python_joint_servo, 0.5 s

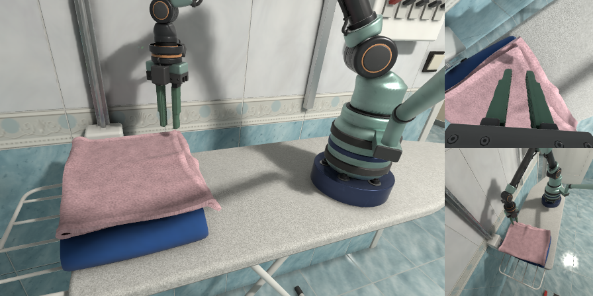R joints -19 28 99 54 -79, 415 142 1001, 0 0 -100, -99 -14 0, 22. Camera 69 610 1244, 36 -81 -47, -90 -43 5
arm.servo_j([-0.331, 0.486, 1.721, 0.935, -1.376])
arm.gripper.move(0.022)

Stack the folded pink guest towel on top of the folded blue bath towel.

arm.servo_j([-0.301, 0.485, 1.722, 0.939, -2.011])
arm.gripper.move(0.027)
